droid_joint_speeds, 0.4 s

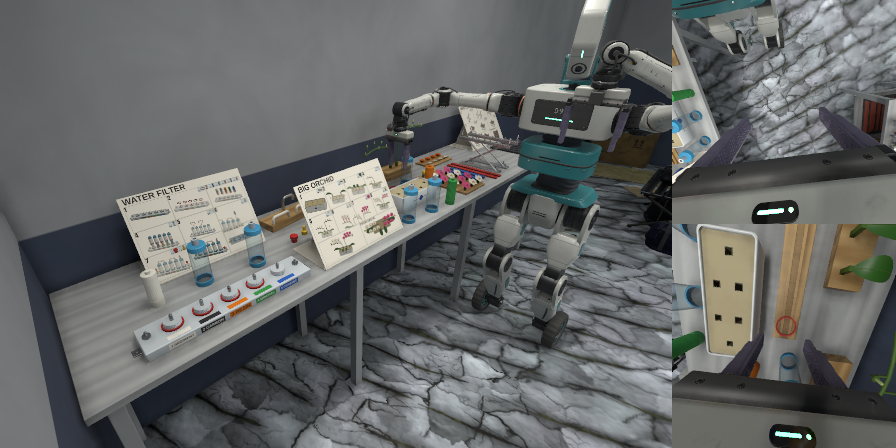R joints 99 80 -102 81 -88 88 1, 423 -556 944, -1 1 -100, 0 -100 -1, 74. L joints 111 37 -73 97 112 -116 69, 406 170 1186, 0 0 -100, 0 100 0, 128. Torso joints 385. Base. Camera 1721 473 1516, -58 -66 -48, -75 67 -2

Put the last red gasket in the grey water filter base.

[-0.30, -0.07, -0.16, -0.12, 0.05, -0.45, -0.06, 0.42, 0.00, 0.00, 0.00, 0.00, 0.00, 0.00, 0.00, 0.00, 0.001, 0.000, 0.000, 0.000]
